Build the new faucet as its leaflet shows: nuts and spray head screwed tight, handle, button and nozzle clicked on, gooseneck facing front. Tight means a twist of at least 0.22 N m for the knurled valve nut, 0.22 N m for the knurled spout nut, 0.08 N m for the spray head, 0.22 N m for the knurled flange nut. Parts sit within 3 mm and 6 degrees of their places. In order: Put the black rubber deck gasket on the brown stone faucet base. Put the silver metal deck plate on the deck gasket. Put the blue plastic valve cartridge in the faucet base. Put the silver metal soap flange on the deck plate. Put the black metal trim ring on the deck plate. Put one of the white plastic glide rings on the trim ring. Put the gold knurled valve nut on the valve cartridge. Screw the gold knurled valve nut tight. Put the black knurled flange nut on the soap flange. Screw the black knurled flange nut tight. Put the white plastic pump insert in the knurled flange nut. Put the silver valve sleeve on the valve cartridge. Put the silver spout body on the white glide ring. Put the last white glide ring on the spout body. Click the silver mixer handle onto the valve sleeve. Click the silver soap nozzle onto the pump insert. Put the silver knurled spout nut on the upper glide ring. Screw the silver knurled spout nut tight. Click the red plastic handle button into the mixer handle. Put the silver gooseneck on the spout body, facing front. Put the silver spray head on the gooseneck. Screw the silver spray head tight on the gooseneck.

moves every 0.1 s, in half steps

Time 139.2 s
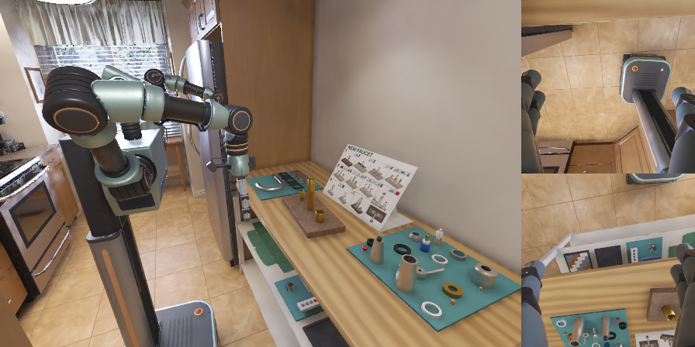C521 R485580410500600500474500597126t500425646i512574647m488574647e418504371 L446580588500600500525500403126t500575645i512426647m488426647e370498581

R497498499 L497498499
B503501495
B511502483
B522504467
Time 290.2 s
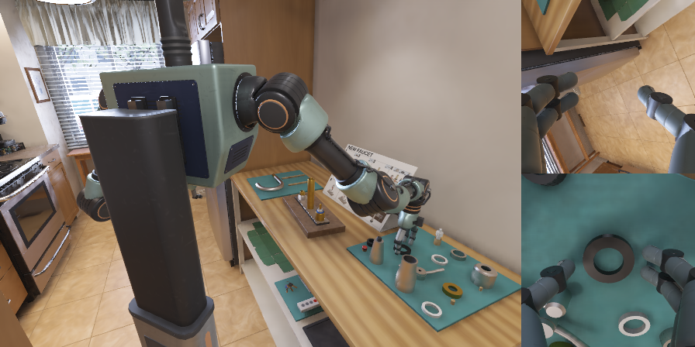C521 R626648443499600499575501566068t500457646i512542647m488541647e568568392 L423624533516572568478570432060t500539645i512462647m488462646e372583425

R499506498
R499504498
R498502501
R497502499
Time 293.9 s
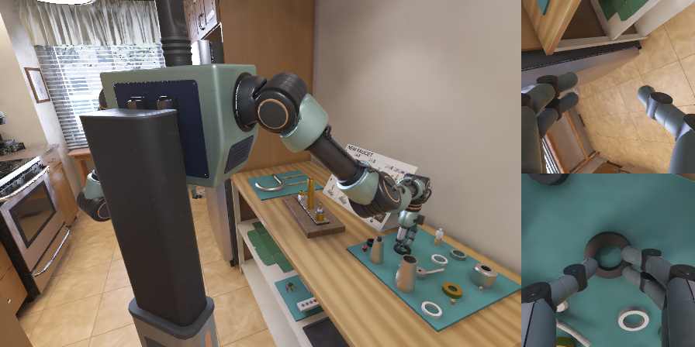C521 R626646443500600500575500566024t500481645i512522647m488522647e568568391 L423624533516572568478570432060t500539645i512462647m488462646e372583425

R497498499t500505500i500495500m500495500
Rt500505500i500494500m500494500
Rt500505500i500494500m500494500
Rt500505500i500494500m500494500
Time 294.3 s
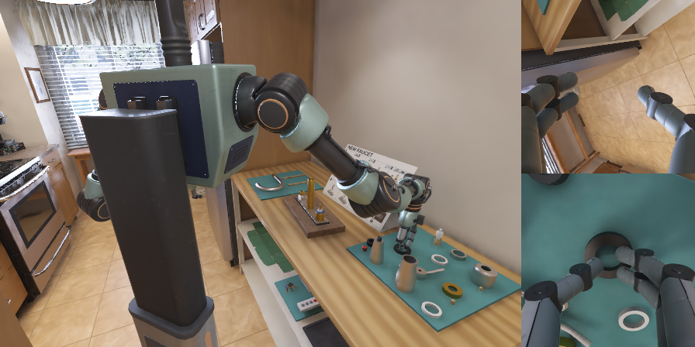C521 R626646443500600500575500566011t500487646i512515647m488515647e568568391 L423624533516572568478570432060t500539645i512462647m488462646e372583425

Rt500502501i500497500m500497500
Rt500489505i500511504m500511504
Rt500466506i500535505m500534505
Rt500447502i500548502m500548502
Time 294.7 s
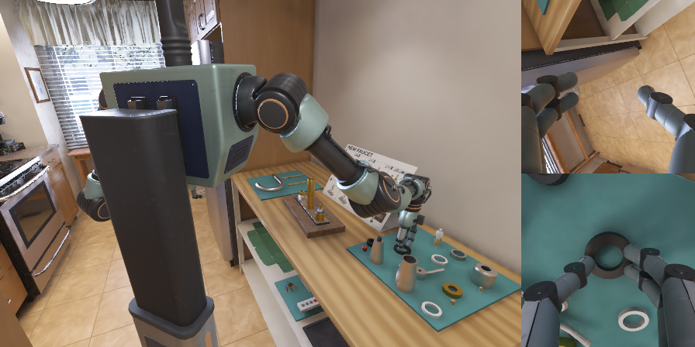C521 R626646443500600500575500566046t500469651i512532652m488532652e568568391 L423624533516572568478570432060t500539645i512462647m488462646e372583425

Rt500455498i500542498m500541498
Rt500469495i500527496m500527496
Rt500483495i500519495m500519495
Rt500489497
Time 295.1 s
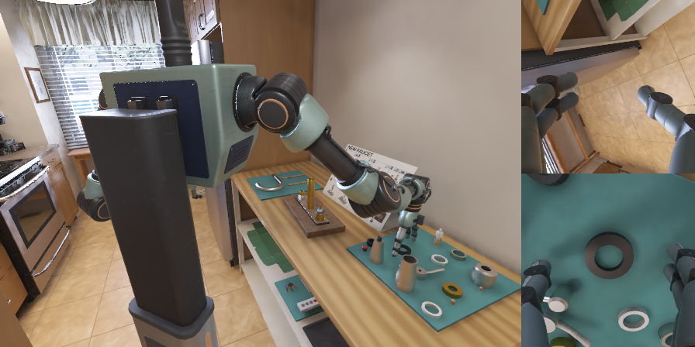C521 R626646443500600500575500566123t500429647i512569648m488569648e568568391 L423624533516572568478570432060t500539645i512462647m488462646e372583425

Rt500493498
Rt500505499i500495499m500495499
Rt500512500i500489500m500489500
Rt500511499i500489500m500489500
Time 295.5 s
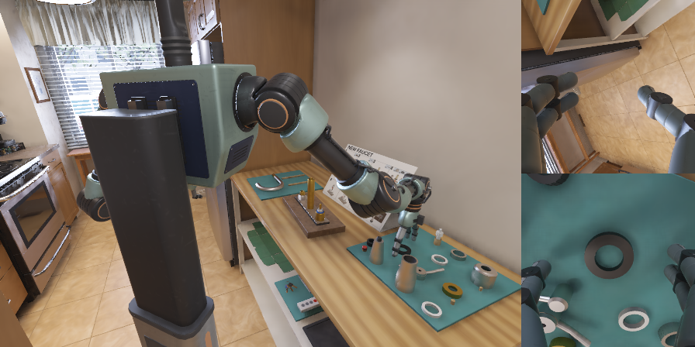C521 R626646443500600500575500566114t500434647i512564647m488565647e568568391 L423624533516572568478570432060t500539645i512462647m488462646e372583425

Rt500509499i500490500m500489500
Rt500507499i500490499m500489499
Rt500506500i500489500m500489500
Rt500506500i500489500m500489500
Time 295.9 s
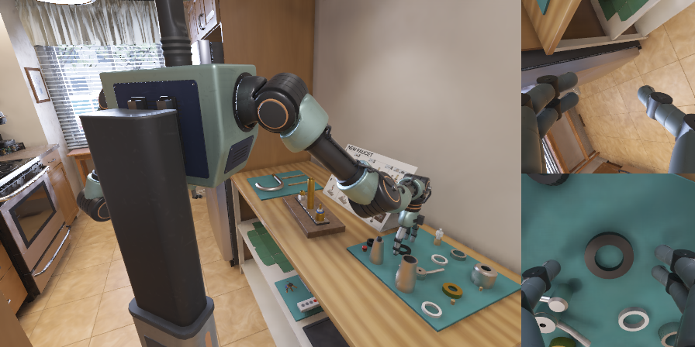C521 R626646443500600500575500566093t500442646i512552647m488552647e568568391 L423624533516572568478570432060t500539645i512462647m488462646e372583425

Rt500507499i500488497m500488496
Rt500508500i500489494m500488494
Rt500508500i500489490m500489490
Rt500508498i500495493m500495493
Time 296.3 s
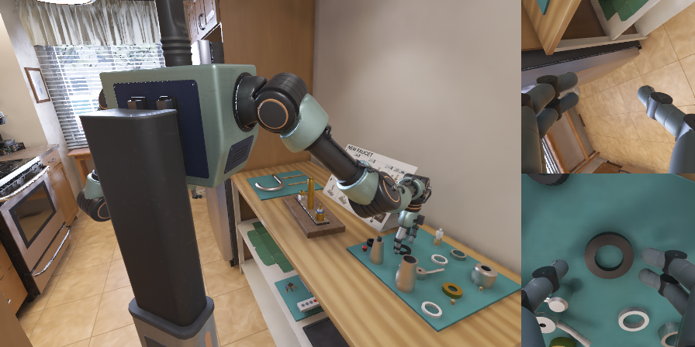C521 R626646443500600500575500566069t500451646i512538639m488537639e568568391 L423624533516572568478570432060t500539645i512462647m488462646e372583425

Rt500509495i500497495m500498495
Rt500509491m500500498
Rt500506496i500498499m500499499
Rt500502504i500496499m500497499
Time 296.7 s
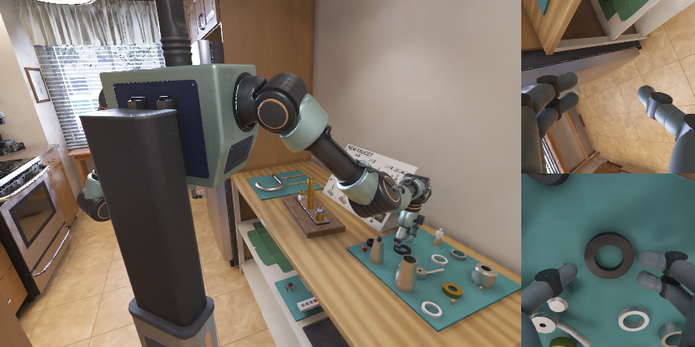C521 R626646443500600500575500566058t500461639i512536636m488536636e568568391 L423624533516572568478570432060t500539645i512462647m488462646e372583425

Rt500499502i500500499m500500499
Rt500502496i500501500m500501500
Rt500505495i500499499m500498500
Rt500502494i500501500m500501500
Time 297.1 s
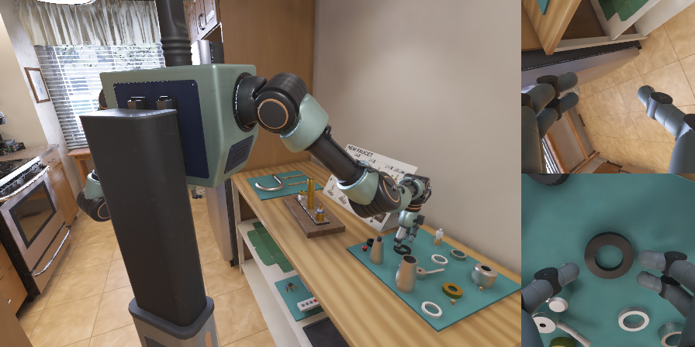C521 R626646443500600500575500566054t500464638i512535636m488535636e568568391 L423624533516572568478570432060t500539645i512462647m488462646e372583425

Rm500501500
hold
hold
R497500499
R497504499
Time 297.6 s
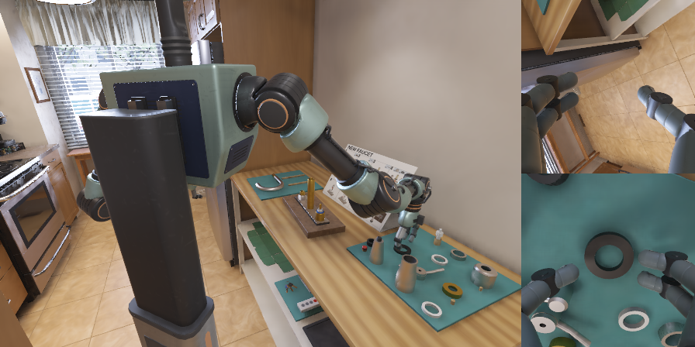C521 R626646443500600500575500566055t500463635i512536636m488536636e568568391 L423624533516572568478570432060t500539645i512462647m488462646e372583425

R497506499
R497508499
R497508499
R497508499
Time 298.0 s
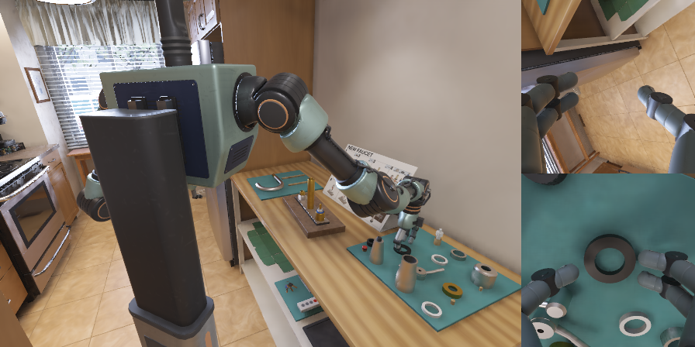C521 R625648443500600500575501566055t500463635i512536636m488536636e568568392 L423624533516572568478570432060t500539645i512462647m488462646e372583425

R499508498
R499508498
R499508498
R500508500
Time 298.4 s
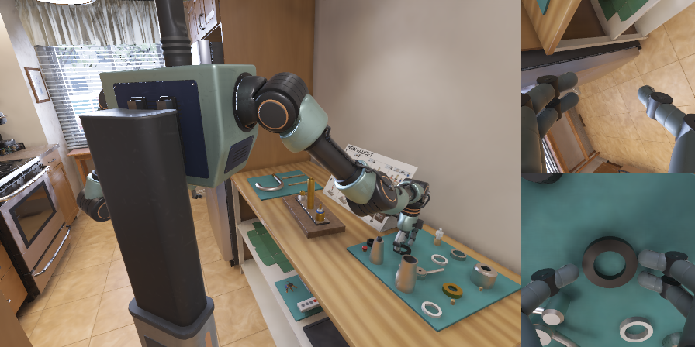C521 R625650443500600500575501566055t500463635i512536636m488536636e567568393 L423624533516572568478570432060t500539645i512462647m488462646e372583425

R499508498
R497506499
R497504499
hold
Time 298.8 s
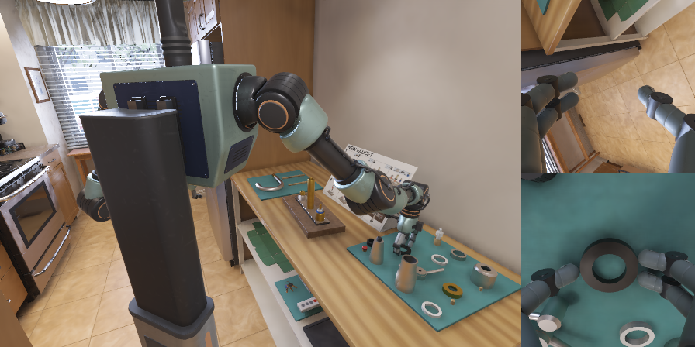C521 R626652443500600500575501566056t500463635i512536636m488536636e567568394 L423624533516572568478570432060t500539645i512462647m488462646e372583425

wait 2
R497502499t500501499m500499500
Rt500503500i500498500m500497500
Rt500506499i500495499m500495499
R497504499t500508498i500493498m500493498
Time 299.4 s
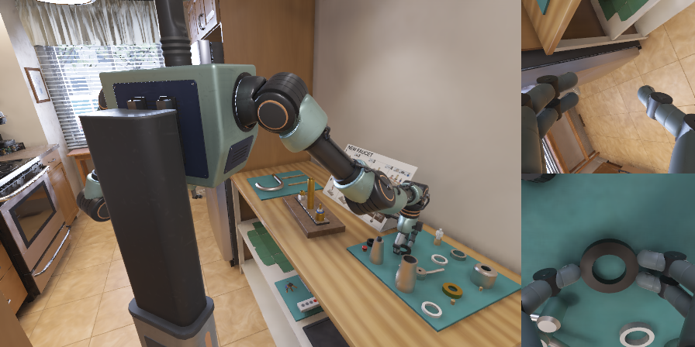C521 R626652443500600500575500566052t500465634i512534635m488534635e567568395 L423624533516572568478570432060t500539645i512462647m488462646e372583425

hold
hold
R499502498i500497499
Rt500504499
R499504498i500498499m500497499
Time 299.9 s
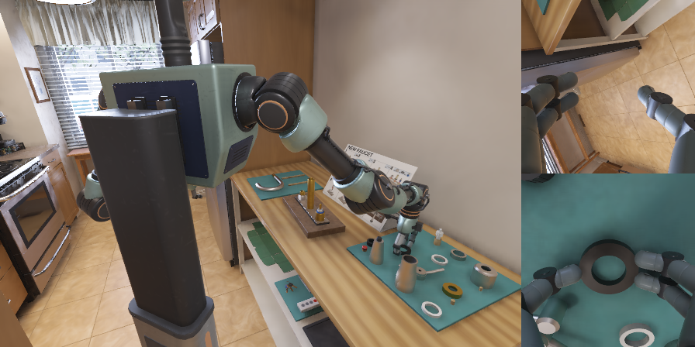C521 R626652443500600500575500566049t500466633i512532634m488533634e567568395 L423624533516572568478570432060t500539645i512462647m488462646e372583425

Rt500503499i500499499m500498499
Rt500502500i500501500m500499500
Rt500501500
Rt500500501m500499500
Rt500502500i500499500
Rt500503500m500498500
Rt500504499i500498499m500497499
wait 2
R499504498
hold
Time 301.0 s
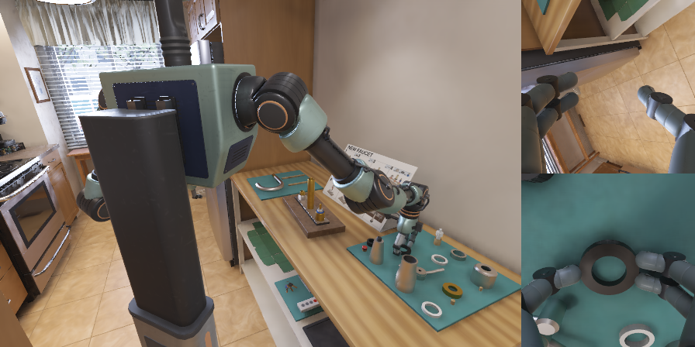C521 R626653443500600500575500566049t500466632i512532633m488533633e567568396 L423624533516572568478570432060t500539645i512462647m488462646e372583425

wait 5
R499498498
hold
R499492498
R497486499
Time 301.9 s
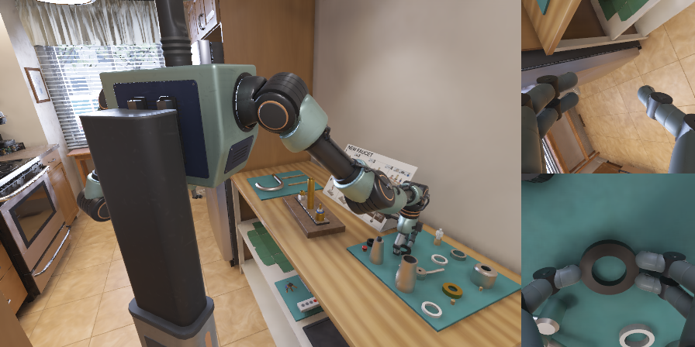C521 R626652443500600499575501566049t500467632i512532633m488533633e567568395 L423624533516572568478570432060t500539645i512462647m488462646e372583425

R497482499
R499482498t500502498i500498499
R498484496t500501499m500498499
R499484498i500499499
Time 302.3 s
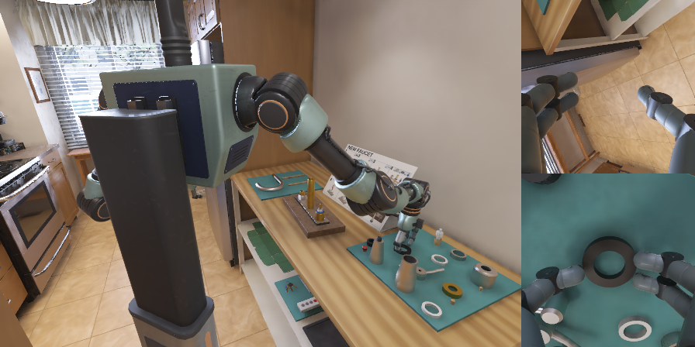C521 R626649443500600500575500566044t500470631i512531632m488530633e568568393 L423624533516572568478570432060t500539645i512462647m488462646e372583425

R499498498t500499498i500499498m500500498
Rt500507499i500498499m500498499
Rt500506499i500495499m500494499
Ri500495500
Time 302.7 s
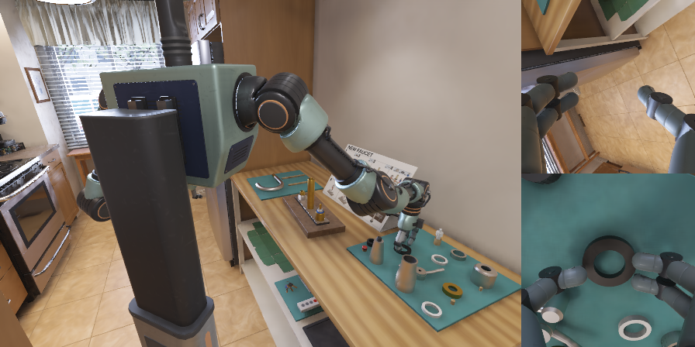C521 R626649443500600500575501566038t500474630i512528631m488528631e568568393 L423624533516572568478570432060t500539645i512462647m488462646e372583425

R497498499t500503500i500495500m500494500
Ri500495500m500495500
Ri500495500m500495500
Rt500502500i500495500m500495500
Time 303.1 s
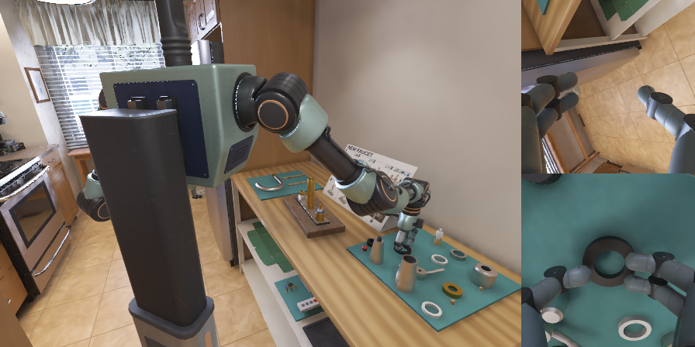C521 R626649443500600500575500566028t500476630i512522631m488521631e568568393 L423624533516572568478570432060t500539645i512462647m488462646e372583425

Rt500503500i500495500m500495500
Rt500503500i500495500m500495500
Rt500504500i500495500m500495500
Rt500504500i500495500m500495500
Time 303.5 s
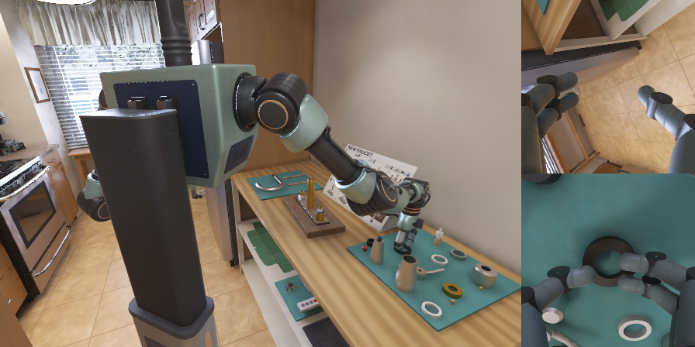C521 R626649443500600500575500566020t500480630i512517631m488516631e568568393 L423624533516572568478570432060t500539645i512462647m488462646e372583425

Rt500504500i500495500m500495500
Rt500504500i500495500m500495500
Rt500504500i500495500m500495500
Rt500504500i500495500m500495500
